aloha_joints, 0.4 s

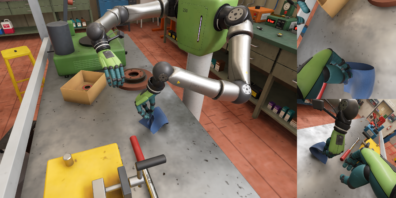R joints 88 11 -87 59 120 -58 -50, 622 92 177, 0 14 -99, 3 99 14, 19, tips 15 30 124, 21 64 125, 4 64 125, -12 64 122, -28 66 110. L joints 42 36 -34 95 60 -90 -19, 548 212 53, -14 20 -97, -58 78 24, 0, tips 16 -39 126, 21 -53 126, 4 -50 125, -12 -47 122, -28 -49 109. Camera 915 716 581, -47 -66 -59, -81 59 -1
[0.739, 0.622, -0.594, 1.665, 1.041, -1.572, -0.325, 0.00, 0.016, -0.039, 0.126, 0.021, -0.053, 0.126, 0.004, -0.050, 0.125, -0.012, -0.047, 0.122, -0.028, -0.049, 0.109, 1.539, 0.187, -1.525, 1.022, 2.099, -1.018, -0.867, 0.20, 0.015, 0.030, 0.124, 0.021, 0.064, 0.125, 0.004, 0.064, 0.125, -0.012, 0.064, 0.122, -0.028, 0.066, 0.110]

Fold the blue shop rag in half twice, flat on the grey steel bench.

[0.795, 0.571, -0.668, 1.619, 1.014, -1.639, -0.347, 0.00, 0.016, -0.052, 0.122, 0.020, -0.044, 0.123, 0.004, -0.049, 0.124, -0.012, -0.048, 0.122, -0.027, -0.049, 0.109, 1.539, 0.187, -1.526, 1.022, 2.099, -1.018, -0.866, 0.20, 0.015, 0.030, 0.124, 0.021, 0.064, 0.125, 0.004, 0.064, 0.125, -0.012, 0.065, 0.121, -0.028, 0.066, 0.110]
